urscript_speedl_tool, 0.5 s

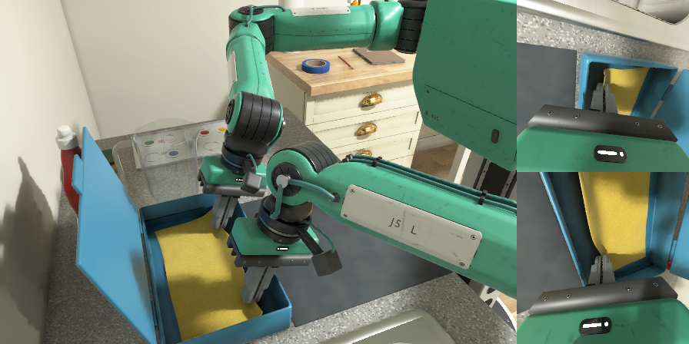R -78 459 510, -33 94 -11, -88 -34 -33, 2. L -17 458 352, -32 94 -13, -88 -35 -31, 2. Base. Camera 485, -1 57 82, 100 2 0

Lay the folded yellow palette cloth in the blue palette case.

speedl(in_tool([0.000, 0.003, -0.002, 0.00, 0.00, 0.00]), a=5) # right
rq_move(234) # right
speedl(in_tool([-0.001, 0.002, -0.002, 0.00, 0.00, 0.00]), a=5) # left
rq_move(234) # left
set_base([0.000, 0.000, 0.000])
